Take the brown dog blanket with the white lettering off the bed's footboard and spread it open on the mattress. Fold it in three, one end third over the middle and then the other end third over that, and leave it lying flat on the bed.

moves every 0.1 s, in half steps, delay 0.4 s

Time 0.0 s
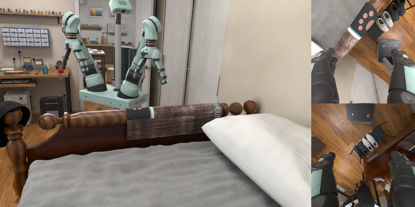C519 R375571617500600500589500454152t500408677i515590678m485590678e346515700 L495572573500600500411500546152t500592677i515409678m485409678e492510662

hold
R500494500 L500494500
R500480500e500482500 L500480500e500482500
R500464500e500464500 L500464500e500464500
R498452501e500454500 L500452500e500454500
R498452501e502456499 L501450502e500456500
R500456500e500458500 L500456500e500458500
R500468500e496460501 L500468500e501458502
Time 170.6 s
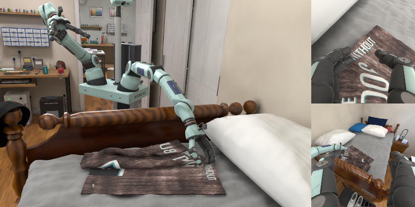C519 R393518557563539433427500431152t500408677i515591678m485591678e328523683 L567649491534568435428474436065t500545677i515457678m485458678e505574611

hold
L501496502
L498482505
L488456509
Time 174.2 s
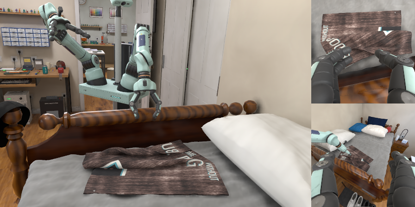C519 R393518557563539433427500431152t500408677i515591678m485591678e328523683 L492607517509589455401506492066t500545677i515457678m485457678e480513633

L428554452503538490500e486568452
L428554452503536490500
L428554452503536490500
L428554452501536491500
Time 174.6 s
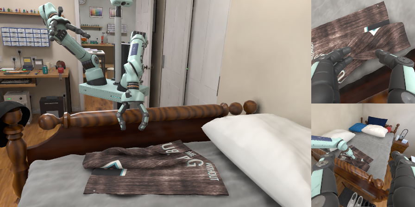C519 R393518557563539433427500431152t500408677i515591678m485591678e328523683 L476619507504590456403513519066t500545677i515457678m485457678e475524623

L437552458501534491500
L446550465502528493500
L463548476500518496500
L479546484499510498500
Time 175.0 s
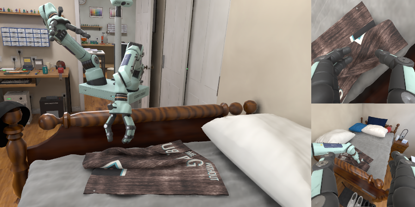C519 R393518557563539433427500431152t500408677i515591678m485591678e328523683 L461630497499591458413519545066t500545677i515457678m485457678e471540612

L491544493
L497542499
L500538500
L499528498
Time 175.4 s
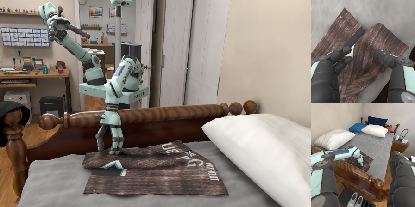C519 R393518556563539433427500431152t500408677i515591678m485591678e328523683 L451641490496592460423522560066t500545677i515457678m485457678e464559605

L496516495496502500500
L491508488494502500500
L482508475487500501500
L472506466481502501500
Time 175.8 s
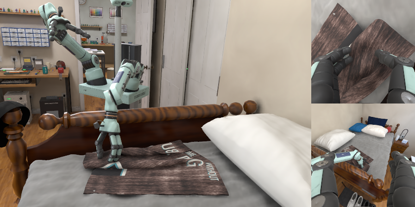C519 R393518557563539433427500431152t500408677i515591678m485591678e328523683 L450650490495592460424523561065t500545677i515457678m485457678e463566604

L465506460479502502500
L465506458477502502500t500501500
L466504455474502504500
L465504458474502504500
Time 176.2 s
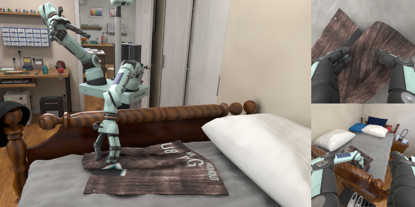C519 R393518557563539433427500431152t500408677i515591678m485591678e328523683 L448650486494589454425526560064t500544677i515457678m485457678e463567603

L466504462475502503500
L469504465477502502500t500503500
L477504473482502503500t500504500
L483504483488502502500
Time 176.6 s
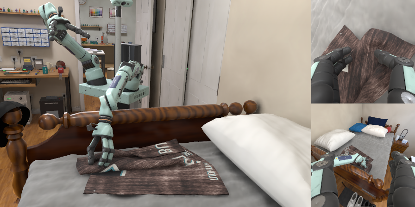C519 R393518557563539433427500431152t500408677i515591678m485591678e328523683 L441650477491580441425534557063t500543676i515457678m485457678e461570603

L490504491494500500500t500505501
hold
Lt500505501
L497506497t500505501
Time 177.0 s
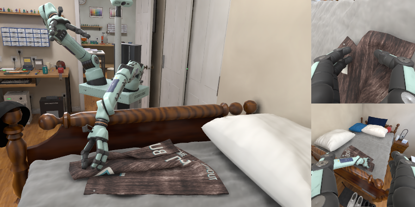C519 R393518557563539433427500431152t500408677i515591678m485591678e328523683 L436649471488572431426539554063t500542676i515457678m485457678e459573603

hold
hold
Lt500505501
L496506501
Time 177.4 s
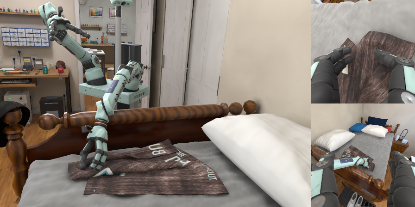C519 R393518557563539433427500431152t500408677i515591678m485591678e328523683 L436649470488571430426540553064t500543676i515457678m485457678e458574603

L497506508500500500500t500505502
L498506518502502499500
L503506535506506500500t500506501
L505508554511510500500t500507501
L506508562513512499500
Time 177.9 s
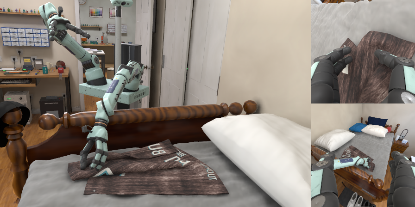C519 R393518557563539433427500431152t500408677i515591678m485591678e328523683 L436649470488570430426540553064t500544676i515457678m485457678e458574603

L507508564515514499500
L507510564517518500500t500507500
L505510562518522502500
L505512558517526504500
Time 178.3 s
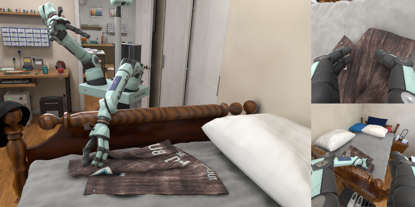C519 R393518557563539433427500431152t500408677i515591678m485591678e328523683 L436649478484573434428538558064t500544677i515457678m485457678e462564604

L501512553517528504500
L500510545515528505500
L497510537511524506500
L499508526508518505500t500506500
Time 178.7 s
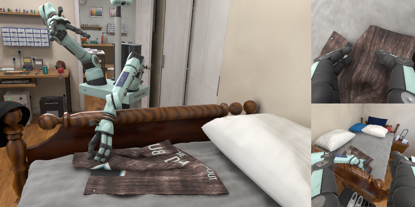C519 R393518557563539433427500431152t500408677i515591678m485591678e328523683 L437650491476579444436531571065t500544677i515457678m485457678e472555606

L498508518506512504500
L498506511
Le510508498
Lt500505500
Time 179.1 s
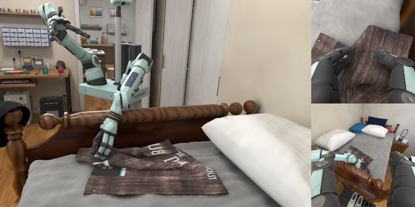C519 R393518557563539433427500431152t500408677i515591678m485591678e328523683 L437651499463582455448522583065t500545677i515457678m485457678e484557608

Lt500504500
hold
L499502503
L501494502t500504501
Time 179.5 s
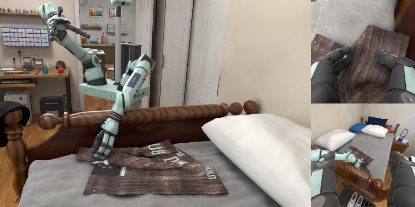C519 R393518557563539433427500431152t500408677i515591678m485591678e328523683 L437651500461582458451520585066t500546676i515457678m485457678e487559608

L504480500t500503501
L509456496502500499500
L517436494502498499500t500498500i500502500m500502500
L535432497506488498500t500492499i500505500m500505500
L555442503509478496500t500488498i500508499m500508499
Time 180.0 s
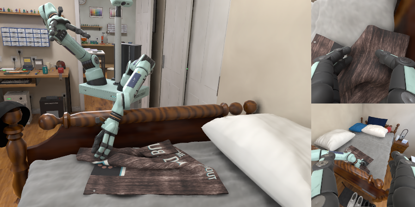C519 R393518557563539433427500431152t500408677i515591678m485591678e328523683 L437650500461582458451520585067t500547676i515457678m485457678e487559608

L563460508514470497500t500499500i500498500m500498500
L566478511514466497500t500502500i500496500m500497500
L564484512514466497500t500505501m500495501
L564484512516466496500
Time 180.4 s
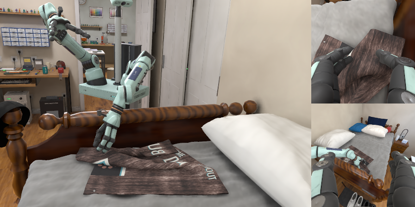C519 R393518557563539433427500431152t500408677i515591678m485591678e328523683 L441639500463583459448518583065t500546677i515459678m485459678e487552610

L564484512515466494500
L564486512515466494500
L564484510516468496500
L566484509516466496500
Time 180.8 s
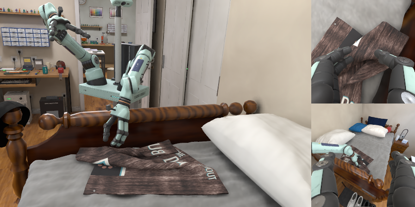C519 R393518557563539433427500431152t500408677i515591678m485591678e328523683 L455633502474588459430512570063t500544676i515458678m485458678e487544613

L564486510515466494500
L564486512515466494500
L564486512514466497500
L564486512514466497500
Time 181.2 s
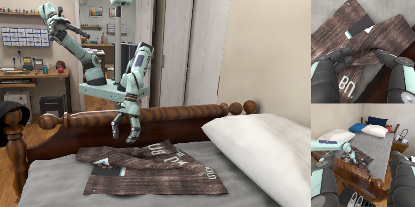C519 R393518557563539433427500431152t500408677i515591678m485591678e328523683 L470630504486592464415507552065t500545677i515458678m485457678e485541614

L567490513512466498500
L567492513510466498500
L568496517507464502500
L567502519503464503500
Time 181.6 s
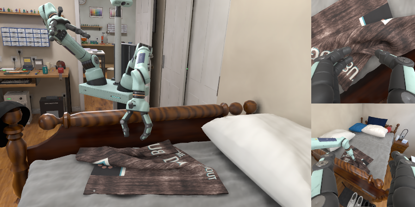C519 R393518557563539433427500431152t500408677i515591678m485591678e328523683 L484627507496596472405505529065t500545677i515458678m485457678e484542613

L568502521501464504500
L565502520501464504500
L567504519500464504500
L565504520500464506500
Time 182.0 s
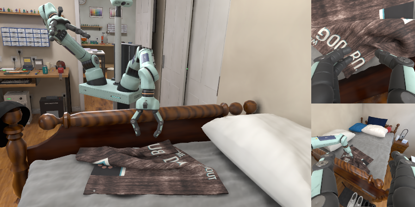C519 R393518557563539433427500431152t500408677i515591678m485591678e328523683 L498625510503598479400504504065t500545677i515458678m485457678e485546612

L568502521500464506500
L567502519500464504500
L567504519500464504500
L563504519501464504500
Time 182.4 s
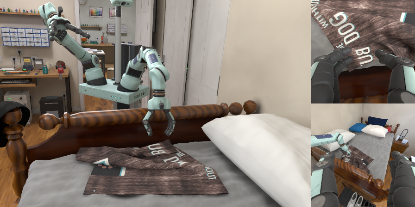C519 R393518557563539433427500431152t500408677i515591678m485591678e328523683 L513626514505598481403500477065t500545677i515458678m485457678e491545614

L558504518501468504500
L548502514500474504500
L537502512501482502500
L522500507500488500500
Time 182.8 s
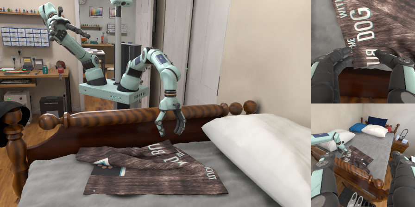C519 R393518557563539433427500431152t500408677i515591678m485591678e328523683 L527627518505598482412496452065t500545677i515458678m485457678e497547615

L510502503500494500500
hold
hold
L498498501
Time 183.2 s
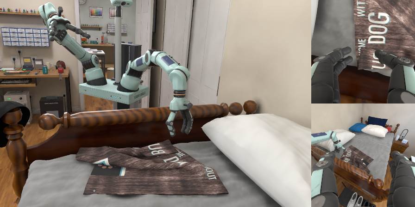C519 R393518557563539433427500431152t500408677i515591678m485591678e328523683 L538627522506599484424494436065t500545677i515458678m485457678e501550615

hold
hold
L492506501
L480516499
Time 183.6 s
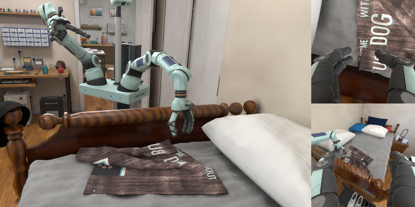C519 R393518557563539433427500431152t500408677i515591678m485591678e328523683 L539628522506599484425494434065t500545677i515458678m485457678e501550615

L463530499e492486501
L450540498
L445546497
L450548498
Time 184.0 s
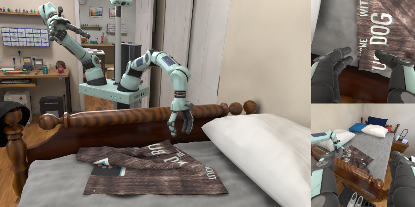C519 R393518557563539433427500431152t500408677i515591678m485591678e328523683 L538628522506599484425494434065t500545677i515458678m485457678e501550615

L465546498
L480544499
L494544500
L498542501
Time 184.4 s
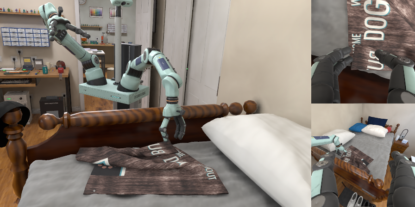C519 R393518557563539433427500431152t500408677i515591678m485591678e328523683 L528637522506599484425494434065t500545677i515458678m485457678e498547615

L501536502
L501530502
L506518504
L514506510
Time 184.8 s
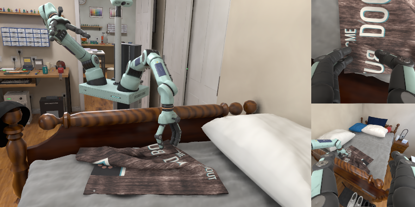C519 R393518557563539433427500431152t500408677i515591678m485591678e328523683 L524647521507599484425494434065t500545677i515458678m485457678e496549613

L533504519m500498500
L550504530
L563502536m500493501
L566502537m500491501
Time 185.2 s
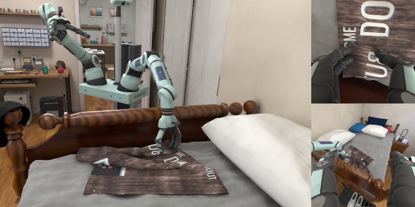C519 R393518557563539433427500431152t500408677i515591678m485591678e328523683 L525652522507599484425494434064t500545677i515458678m485459678e496552613

L567502535m500491501
L567502530m500490501
L569502529m500490502
L566502526m500490502
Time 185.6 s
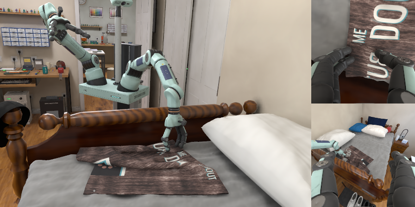C519 R393518557563539433427500431152t500408677i515591678m485591678e328523683 L535652528507599484425494434063t500545677i515458678m485462677e501549615

L553502521m500490502
L535504512m500490501
L518504508m500490501
L508504503
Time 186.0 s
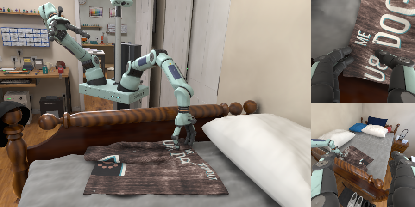C519 R393518557563539433427500431152t500408677i515591678m485591678e328523683 L548652534506599484425494434064t500545677i515458678m485460677e508549619

hold
hold
hold
Lm500491501
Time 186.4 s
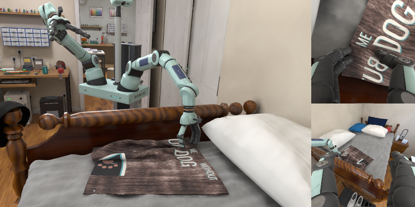C519 R393518557563539433427500431152t500408677i515591678m485591678e328523683 L553652536506599484425494434065t500545677i515458678m485458678e512550620

hold
hold
hold
Lm500491502
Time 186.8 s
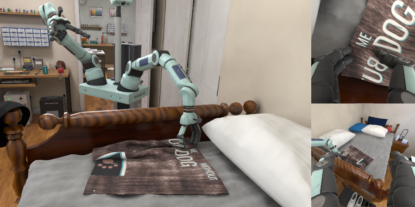C519 R393518557563539433427500431152t500408677i515591678m485591678e328523683 L554652536506599484426494434065t500545677i515458678m485457678e512550620

L503500501
L502490499
L500476494
L492452486500502500500m500495500
L472438478500506500500m500502499
L443444468499514498500m500507499e478478498
R498500501 L419460460499522498500m500507499
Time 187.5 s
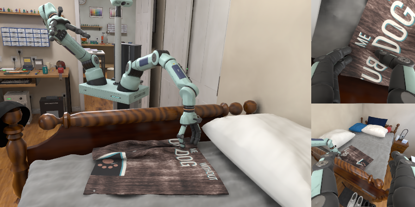C519 R393518557563539433427500431152t500408677i515591678m485591678e328523683 L554651536507599484425494434067t500545677i515458678m485453679e511550620

L407474458501528497500
L403482460501530497500m500503499
L401484461501528497500
L401482461501528497500
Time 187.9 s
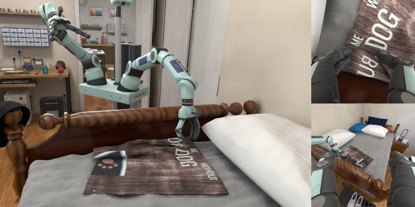C519 R393518557563539433427500431152t500408677i515591678m485591678e328523683 L548640532506598484422495437068t500545677i515458678m485451679e508546620

L403482458501528497500
L403484458501530497500
L403486460501530497500
L403486460499530496500
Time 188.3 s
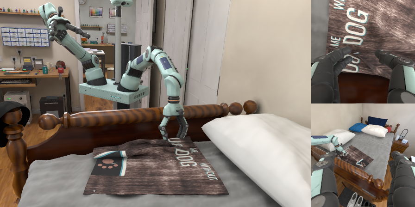C519 R393518557563539433427500431152t500408677i515591678m485591678e328523683 L527636523505598483411497455065t500545677i515458678m485457678e499545617

R498498501 L404490462497532497500
L407496465496534495500
L418504469493534494500
L427510472491534493500
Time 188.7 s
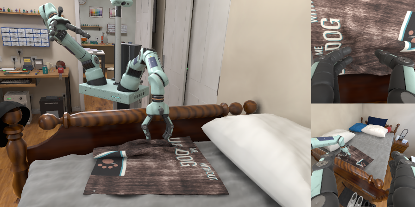C519 R394518557563539433427500431152t500408677i515591678m485591678e328523683 L507632514503599483403499475065t500545677i515458678m485457678e489548612

L432512474491534493500
L432512474489534494500
L434512474489534494500
L435512476489536494500
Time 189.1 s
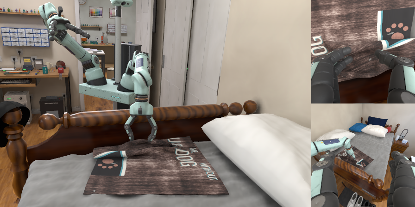C519 R393518557563539433427500431152t500408677i515591678m485591678e328523683 L487631506503598480400503500065t500545677i515458678m485457678e479552608

L435514476491536493500
L435514476491534493500
L432512474490534495500
L437512475490532495500
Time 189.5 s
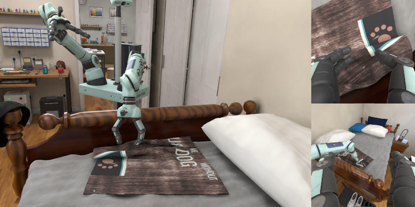C519 R393518557563539433427500431152t500408677i515591678m485591678e328523683 L473634500502596472403509524065t500545677i515458678m485457678e474553607

L445516478492530495500
L455522483493524494500
L472530487495516498500
L485538493496508500500
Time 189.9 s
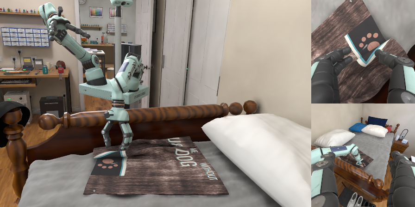C519 R393518556563539433427500431152t500408677i515591678m485591678e328523683 L459637495499594466414516548065t500545677i515458678m485457678e468556606

L497542497
L498542501
L500534500
L497524499
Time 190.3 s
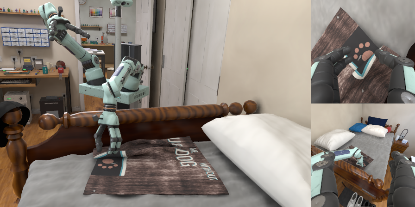C519 R393518557563539433427500431152t500408677i515591678m485591678e328523683 L449641491495592462424521562065t500545677i515458678m485457678e464563604

L493510492496502501500
L487506483492502501500
L478506470485502501500
L469504463481502501500
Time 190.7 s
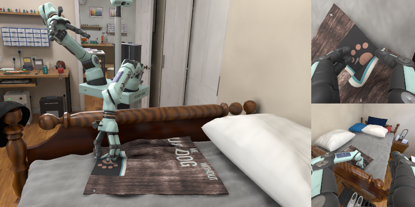C519 R393518557563539433427500431152t500408677i515591678m485591678e328523683 L448650491495592461425522562065t500545677i515458678m485457678e464566603

L465504458477502502500
L464506456475502503500
L464506456474502504500
L462506457474502504500t500503500
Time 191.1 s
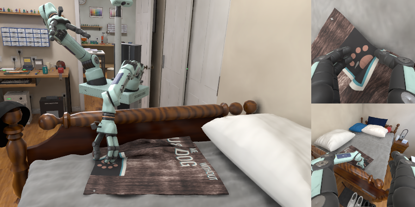C519 R394518557563539433427500431152t500408677i515591678m485591678e328523683 L446650487493590457425524562064t500544676i515458678m485457678e463568603

L463506460474502504500t500504501
L469506465477502502500
L480506476484502502500t500505501
L487508483490500502500t500505501
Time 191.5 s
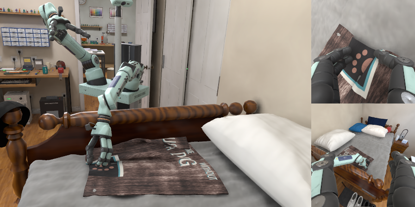C519 R393518557563539433427500431152t500408677i515591678m485591678e328523683 L439650479490582443426532559063t500542676i515458678m485457678e461571603

Lt500506501
hold
Lt500506501
Lt500506501
